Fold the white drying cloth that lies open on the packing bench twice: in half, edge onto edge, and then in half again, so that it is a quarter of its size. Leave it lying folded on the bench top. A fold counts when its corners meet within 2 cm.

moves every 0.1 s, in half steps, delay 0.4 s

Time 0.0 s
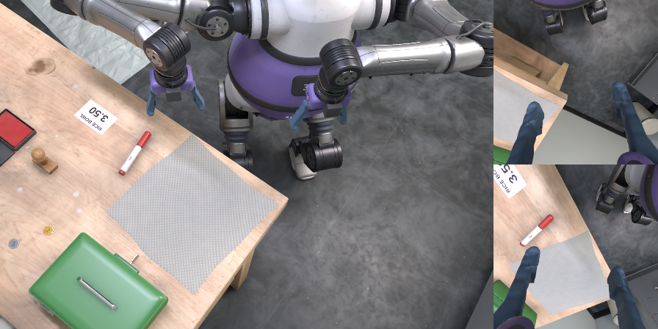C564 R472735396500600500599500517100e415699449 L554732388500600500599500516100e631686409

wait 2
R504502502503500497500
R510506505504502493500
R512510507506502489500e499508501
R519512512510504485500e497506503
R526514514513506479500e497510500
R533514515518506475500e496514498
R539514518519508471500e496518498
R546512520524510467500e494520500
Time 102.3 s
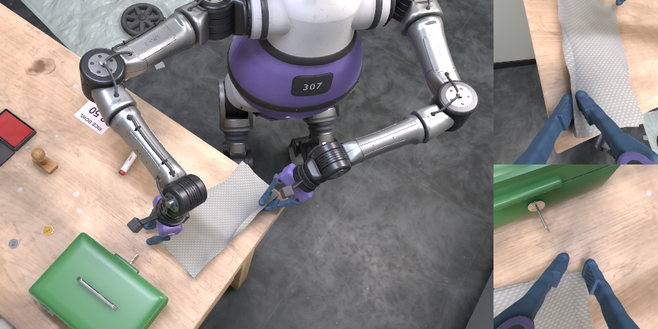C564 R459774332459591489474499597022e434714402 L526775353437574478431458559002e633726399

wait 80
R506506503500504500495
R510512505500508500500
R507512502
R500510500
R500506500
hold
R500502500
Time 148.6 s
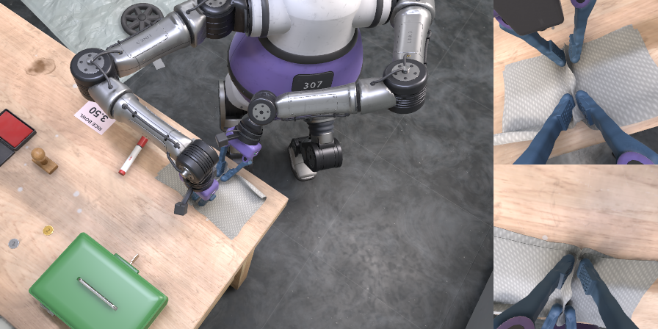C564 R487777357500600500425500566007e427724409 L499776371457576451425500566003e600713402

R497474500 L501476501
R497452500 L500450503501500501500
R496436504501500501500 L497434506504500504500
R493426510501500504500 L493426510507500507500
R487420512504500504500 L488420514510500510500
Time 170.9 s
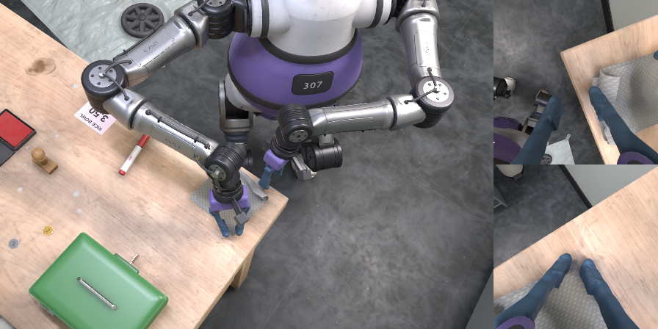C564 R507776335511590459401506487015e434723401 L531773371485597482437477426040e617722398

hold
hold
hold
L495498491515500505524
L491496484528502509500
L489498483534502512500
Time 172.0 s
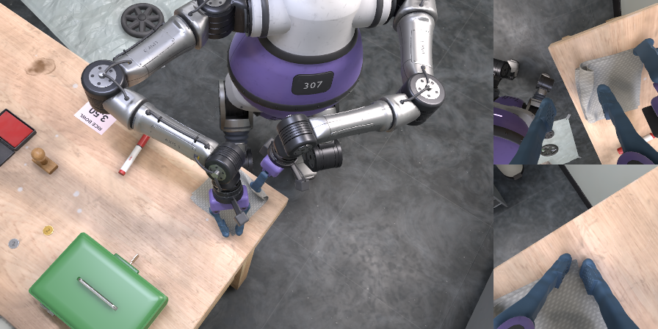C564 R507776335511590459401506487015e434723401 L526764367478598503437488423064e610721399

L504528504
L508512509
L514502515
L516496518
L516492518
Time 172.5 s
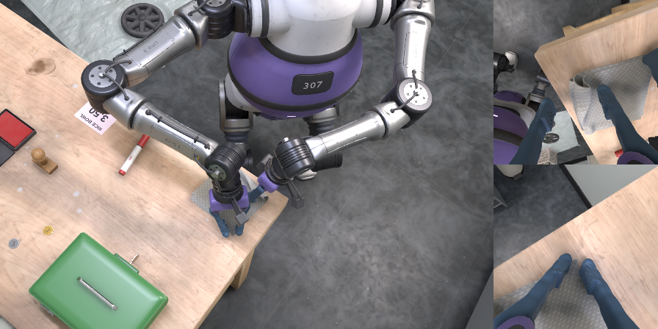C564 R507776335511590459401506487015e434723401 L524773364476597509437492423064e606726400

L515490516
L515496516
L515504516
L512512516
L512518513
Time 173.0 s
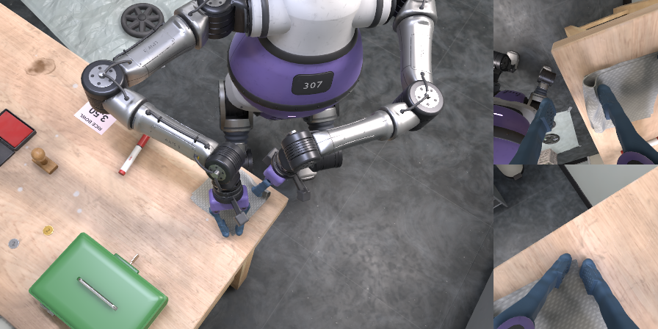C564 R507776335511590459401506487015e434723401 L528772368476597508437491423064e612727399

L511520512
L510516510
L504508507
hold
hold
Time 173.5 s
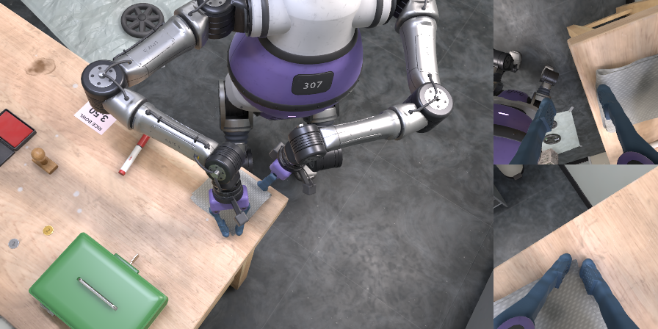C564 R507776335511590459401506487015e434723401 L532774373476597508437491423064e619728398

L507490504
L514474512
L518454513
L518438513
L520428509
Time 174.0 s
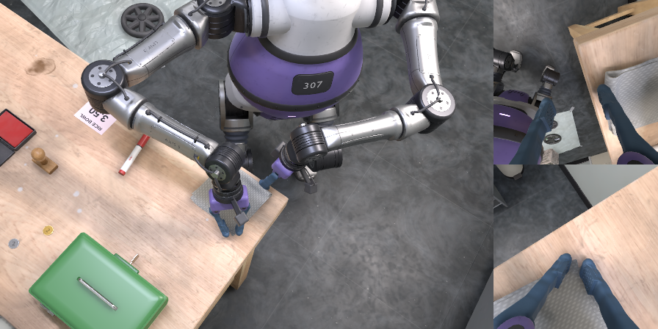C564 R507776335511590459401506487015e434723401 L533776374476597509437491423064e621729398

L518432508
L511458503
hold
hold
hold
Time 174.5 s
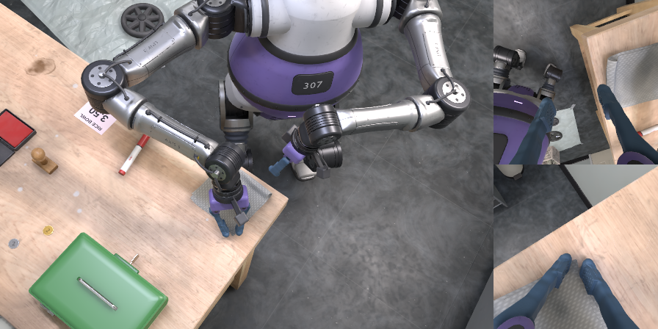C564 R507776335511590459401506487015e434723401 L538760378476597508437491422064e626723398

L500502500
hold
R499500499500500500500
R497498500
R496490498501500501519
R496474496
R495460491
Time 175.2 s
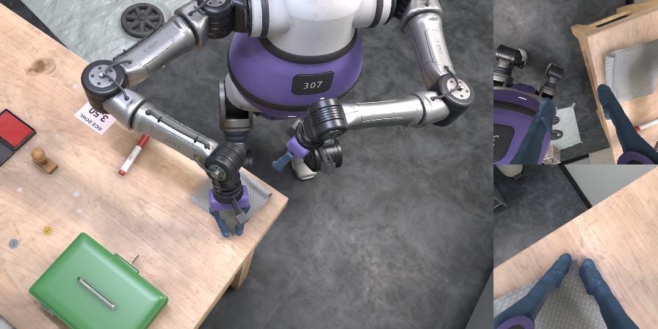C564 R507776335511590459401506487015e434723401 L539757378476597509437491423064e627720399

R490452490
R492458491
hold
R500496500
R500500500
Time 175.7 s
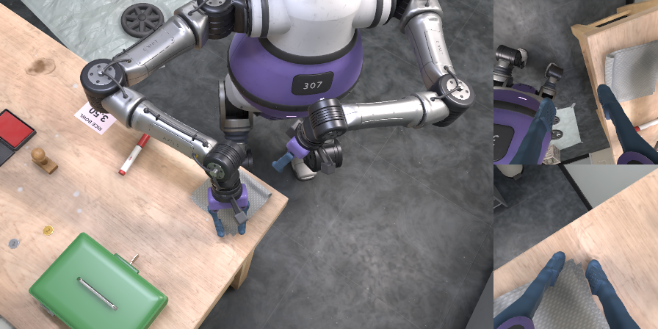C564 R506771334511591459401506487034e434722401 L539757378476597509437492423064e627720399

hold
hold
R507504507499488501480 L488516487490500495476
R512508516497474503500 L475532474482500492500
R511510520498468504500 L471536472479500492500
R512510522498468504500 L474536475478500494500
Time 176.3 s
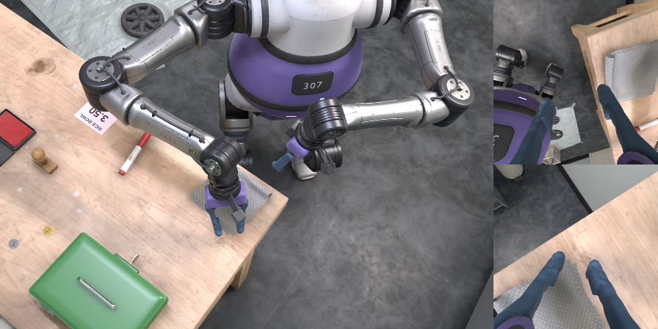C564 R505765333510591459401506487034e434720401 L539757378476597509437491423064e627720399

R516510523498468504500 L477534478479500495500
R516510526500468503500 L476534484482498495500
R515512525499470501500 L479534489486498494500
R512514519499474501500 L483532491490500495500
R507518510499484501500 L490530493
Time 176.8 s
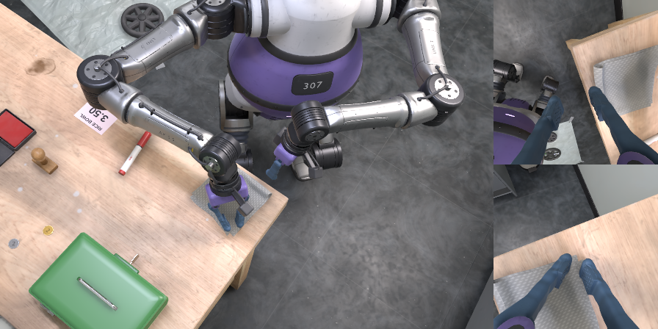C564 R508767337517590461406502466014e432721403 L534764373482598494437484424040e620719398

R503522503 L496528496
R501520501 L497522497499500501500
R500518500 L497518497
R500514500 L497514497
R500512500 L497510497
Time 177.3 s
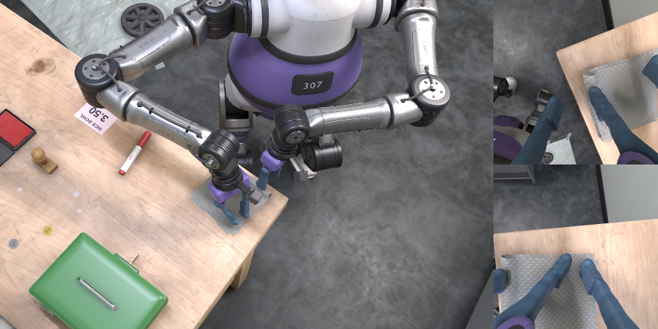C564 R511771343524590464417500444014e430723405 L529773369486598484436478426040e614721398

R500506500 L499506499
hold
hold
R496502498
R493502496
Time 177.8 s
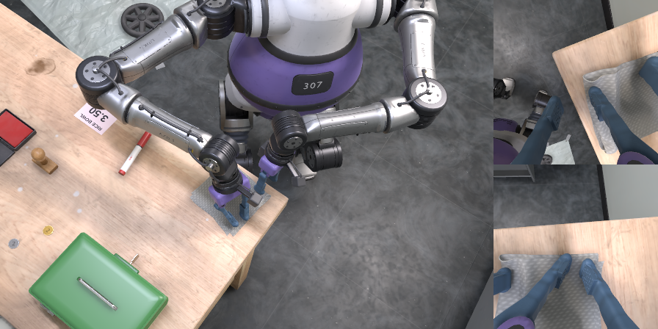C564 R511775343524590464417500444014e430725405 L528778368485597483436477426039e614724399

R492502494
R492502494
R492502494
R492502494
hold
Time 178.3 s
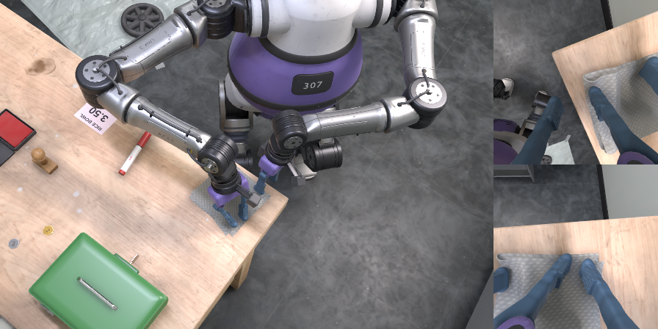C564 R511775342524590464417500444014e430725405 L528778368485597482436477426040e614724398

R497502497
hold
hold
R499496499
R499490499501500501536
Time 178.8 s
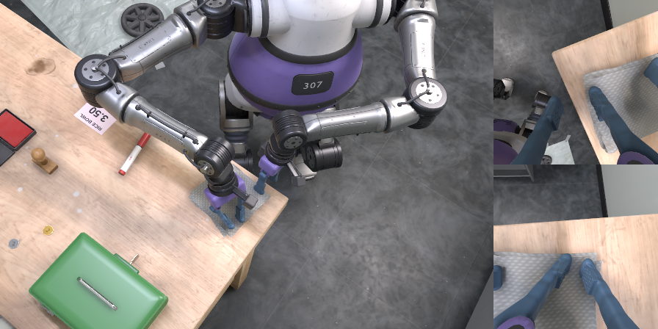C564 R509775341524590464417500444014e429725406 L528778368485597482436477426040e614724398

R500484497 L500502500
R500480497 L501500499
R497478497 L500494500
R495474494 L501484501
R486460488 L503466503
R479446487 L507450507
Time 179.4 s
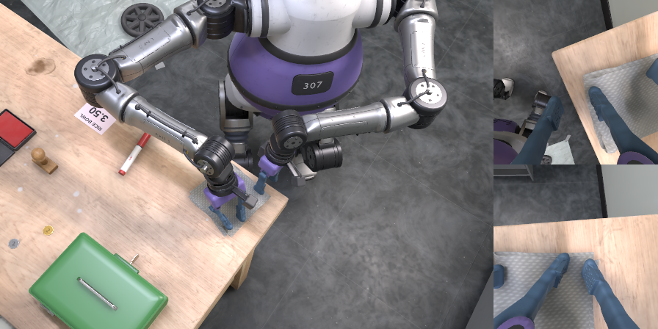C564 R509773341524591465417500444031e430724406 L528778368485597483436477426040e614724398

R478444485 L511442512
R478450485 L515442516
R479456487 L522442521
R482462490 L525446523
R489478494 L515468516
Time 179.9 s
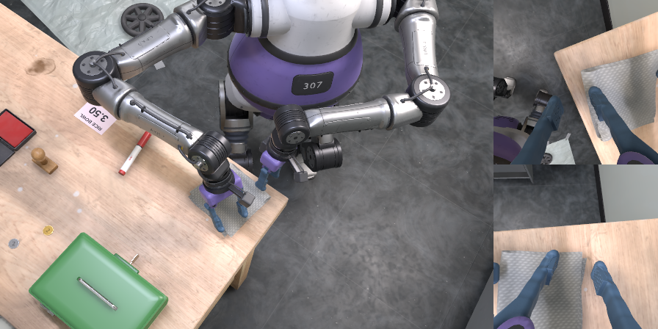C564 R506763339524591465417500444050e429721406 L529771369485597483436477426040e614720399

R496494498 L504490504
hold
hold
hold
hold
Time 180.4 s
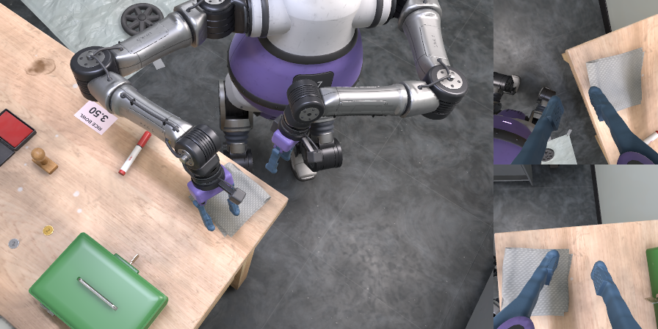C564 R501752336524591465417500444050e429719407 L534757374485597483436477426040e620713399

hold
hold
hold
hold
hold
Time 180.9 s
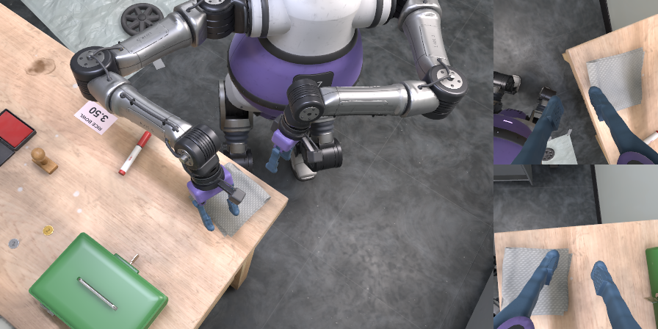C564 R501752336524591465417500444050e429719407 L534757374485597483436478426040e620713399

hold
hold
hold
hold
hold
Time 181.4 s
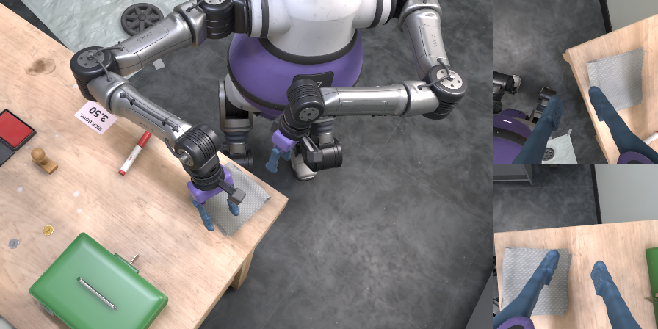C564 R501752336524591465417500444050e429719407 L534757374485597483436478426040e620713399

done
